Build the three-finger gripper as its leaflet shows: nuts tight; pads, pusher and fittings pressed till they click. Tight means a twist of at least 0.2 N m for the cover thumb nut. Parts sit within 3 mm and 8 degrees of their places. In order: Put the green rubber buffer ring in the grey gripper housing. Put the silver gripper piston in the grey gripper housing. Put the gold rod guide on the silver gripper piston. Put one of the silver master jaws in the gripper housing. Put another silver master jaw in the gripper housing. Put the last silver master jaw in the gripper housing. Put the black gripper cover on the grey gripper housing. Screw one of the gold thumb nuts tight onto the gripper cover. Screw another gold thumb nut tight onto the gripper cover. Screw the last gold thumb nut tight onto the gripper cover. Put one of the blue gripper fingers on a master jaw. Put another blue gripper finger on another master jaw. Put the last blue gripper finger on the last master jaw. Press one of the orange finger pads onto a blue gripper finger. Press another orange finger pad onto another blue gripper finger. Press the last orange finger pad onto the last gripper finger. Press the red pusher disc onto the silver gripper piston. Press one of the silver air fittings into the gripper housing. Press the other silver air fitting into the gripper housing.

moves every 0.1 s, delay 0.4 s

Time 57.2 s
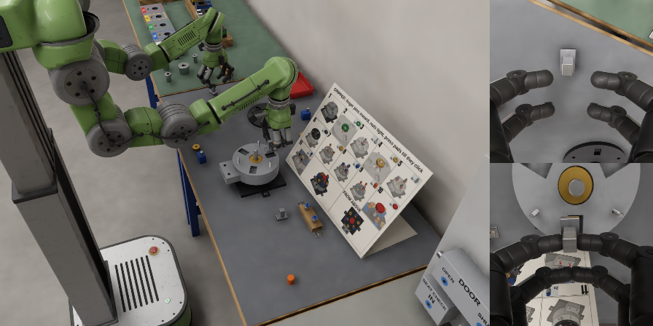C544 R521722502500600499463501593007t518488631i518511631m482506629r482494629e453675468 L469738606500600500576500565034t519525631i518475631m482475631r482525631e406687562

R499500499
hold
hold
R499500500500501500500
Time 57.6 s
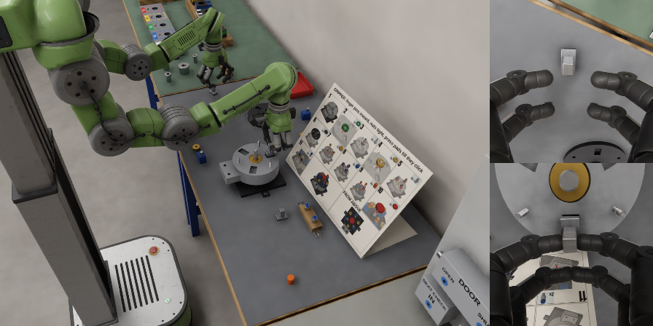C544 R521726502500600500464500593007t518488631i518511631m482506629r482494629e453677469 L469738606500600500576500565034t519525631i518475631m482475631r482525631e406687562

R499501500500502500500
R499502499
R500502499
R500502499
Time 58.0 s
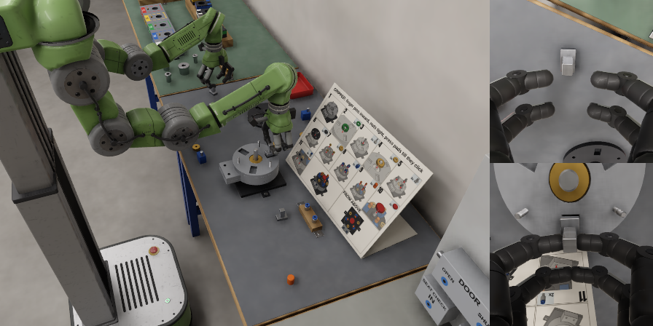C544 R521726502500600500464500593007t518488631i518511631m482506629r482494629e453677469 L469738606500600499576500565034t519525631i518475631m482475631r482525631e407687562

R499502500
R499502500
R499501500
R499501499
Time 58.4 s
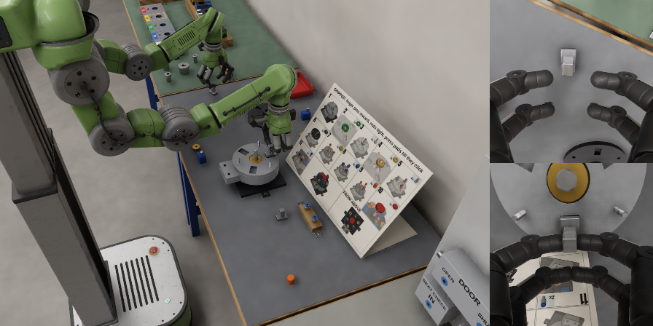C544 R522727503500600500466500594007t518488631i518511631m482506629r482494629e453678469 L469738606500600500576500565034t519525631i518475631m482475631r482525631e407687562

R499501498
R499502498
R499502499
hold
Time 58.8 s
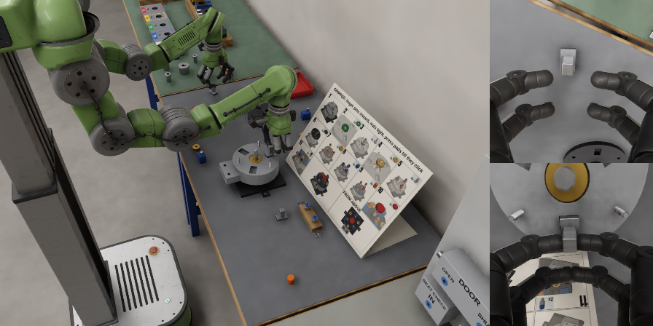C544 R522728503500600500466500594007t518488631i518511631m482506629r482494629e453678469 L469738606500600500576500565034t519525631i518475631m482475631r482525631e407687562

R499501500
hold
hold
hold
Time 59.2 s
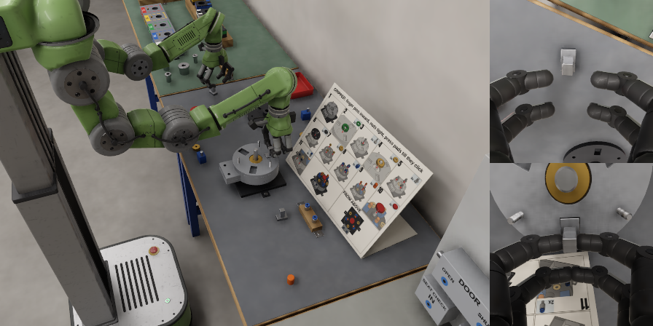C544 R522729503500600500466500594007t518488631i518511631m482506629r482494629e453679469 L469738606500600500576500565034t519525631i518475631m482475631r482525631e407687562

Rt500503498i500495497m500497498r500504498
Rt500500501i500499500m500499500r500501500
R499500500t500499500i500501500m500501500r500499500
Rt500498500i500502500m500502500r500498500
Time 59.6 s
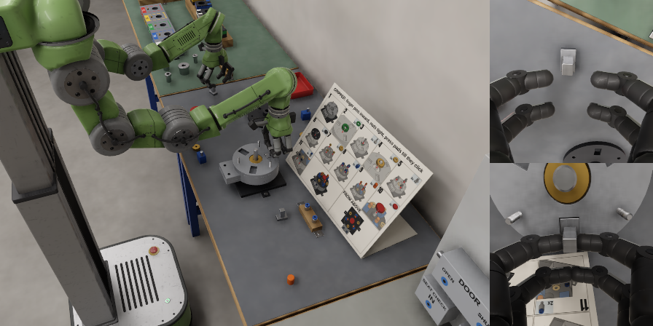C544 R522730503500600500466500594007t518488631i518511631m482506629r482494629e453679469 L469738606500600500576500565034t519525631i518475631m482475631r482525631e407687562

Rt500498499i500502499m500502499r500498499
Rt500497500i500503500m500503500r500497500
Rt500492500i500507500m500511501r500490501
R499499499t500495500i500506500r500490501
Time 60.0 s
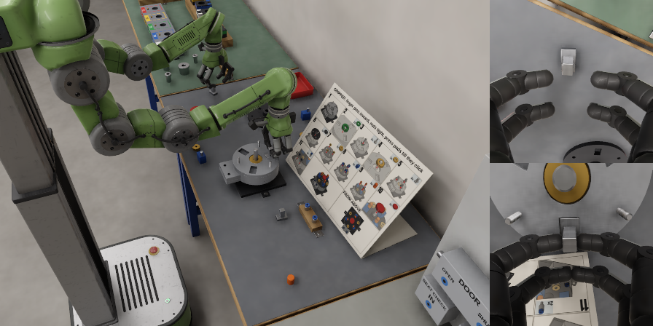C544 R522730503500600500466500594010t518486631i518512631m482507630r482493630e453679469 L469738606500600500576500565034t519525631i518475631m482475631r482525631e407687562

Rt500498500
Rm500504500r500496500
hold
Rr500499500
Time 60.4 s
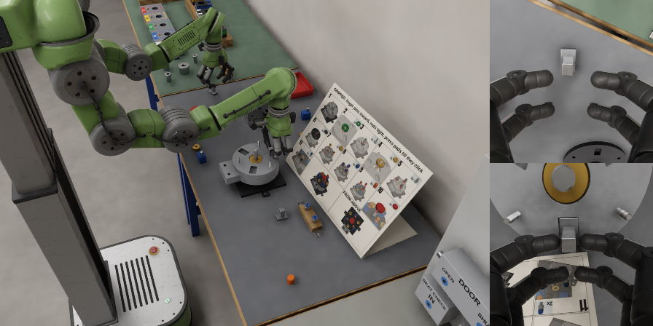C544 R522730503500600500466500594020t518481631i518516631m482513630r482487630e453679469 L469738606500600500576500565034t519525631i518475631m482475631r482525631e407687562

R499495499
R499488499
R500483492500501500500
R502483478500502500500
R504489463500502500500
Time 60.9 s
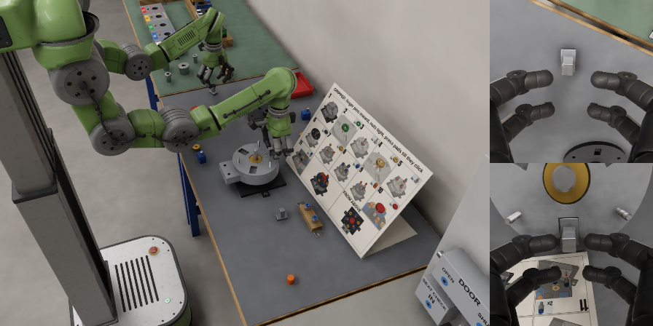C544 R522730503500600500466500594023t518480631i518519631m482519630r482481630e453679469 L469738606500600500576500565034t519525631i518475631m482475631r482525631e407687562

R505498450500503500500
R506503443500504500500
R507505441500504500500
R508507444500503500500
